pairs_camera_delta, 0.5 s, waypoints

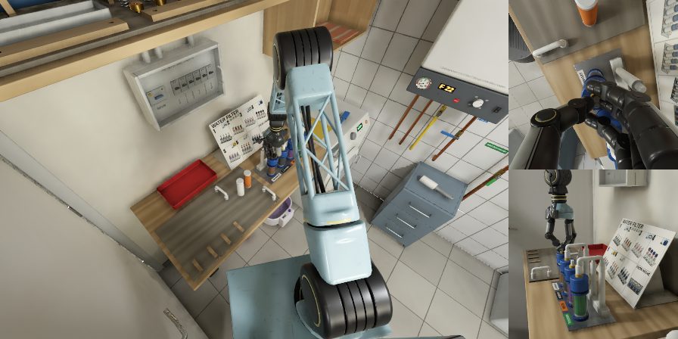R 103 -82 1164, 1 62 78, -40 -72 57, 6, tips 0 -9 174, 30 -3 173, 0 20 179, -30 -4 173. Camera 1046, 0 -62 -78

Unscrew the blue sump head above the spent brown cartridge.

position x=+4 y=-5 z=+4 rotation rx=-0.5 ry=-39.2 rz=-48.9 grip=-6 thumb thumb_x=+0 thumb_y=+18 thumb_z=-10 index index_x=+0 index_y=+1 index_z=+0 middle middle_x=+0 middle_y=-21 middle_z=-8 ring ring_x=+0 ring_y=+0 ring_z=+0
